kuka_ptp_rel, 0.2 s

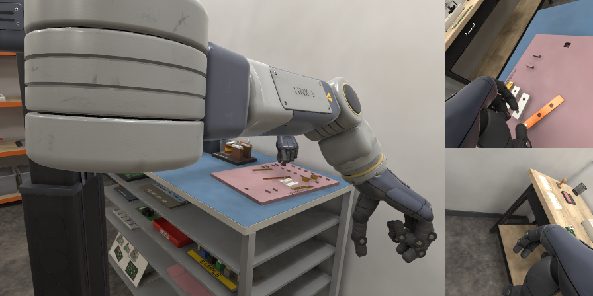R joints 65 97 -94 113 64 -60 58, 493 -240 175, 1 0 -100, 100 0 1, 49, tips 15 14 125, 24 79 126, 6 78 125, -10 40 66, -21 40 60. L joints 54 69 -37 25 65 -109 -118, 466 512 66, -1 1 -100, -10 100 2, 11, tips 17 -28 106, 17 -66 107, 6 -43 74, -10 -40 66, -22 -39 59. Torso joints 619. Base. Camera 251 -658 428, -2 97 -25, 100 3 4

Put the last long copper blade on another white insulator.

R: PTP_REL {A1 0.05, A2 0.02, A3 0.02, A4 0.09, A5 -0.02, A6 -0.01, A7 0.04}
R: GRIP(49.2)
L: PTP_REL {A1 -2.34, A2 0.71, A3 -0.66, A4 -4.24, A5 -0.40, A6 0.33, A7 -4.83}
